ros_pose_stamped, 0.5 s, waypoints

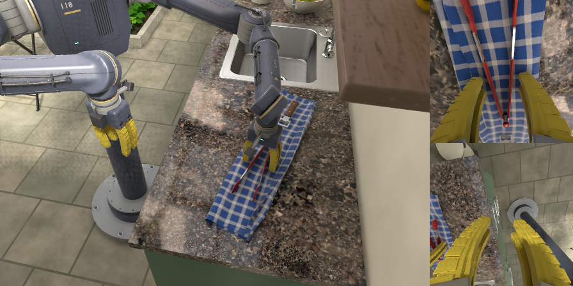R 553 -131 183, -1 0 -100, -89 -46 1, 43. L 723 242 17, 0 0 -100, -88 -47 0, 68. Camera 1191 -277 837, -55 40 -73, 59 81 0
right_pose: {position: {x: 0.5529, y: -0.1314, z: 0.1828}, orientation: {x: 0.855, y: -0.518, z: -0.004, w: 0.001}}
right_gripper: {position: 0.0426}
left_pose: {position: {x: 0.7226, y: 0.2423, z: 0.0170}, orientation: {x: -0.856, y: 0.517, z: -0.001, w: 0.001}}
left_gripper: {position: 0.0683}

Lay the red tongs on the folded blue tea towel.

right_pose: {position: {x: 0.5529, y: -0.1314, z: 0.1827}, orientation: {x: 0.855, y: -0.518, z: -0.004, w: 0.001}}
right_gripper: {position: 0.0417}
left_pose: {position: {x: 0.7087, y: 0.2433, z: 0.0951}, orientation: {x: -0.856, y: 0.516, z: -0.002, w: 0.000}}
left_gripper: {position: 0.0676}
